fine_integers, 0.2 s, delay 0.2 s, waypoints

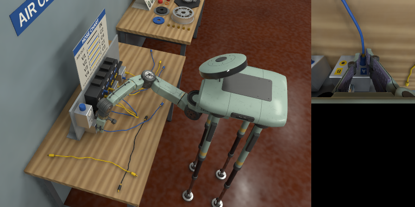R 770 262 54, 21 0 -98, -1 100 0, 15. Base. Camera 216 1169 1528, 15 -63 -76, -96 -28 4
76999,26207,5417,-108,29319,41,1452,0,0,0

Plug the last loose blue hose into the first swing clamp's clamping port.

77040,26230,5473,33,29340,28,2672,-3,-73,-6
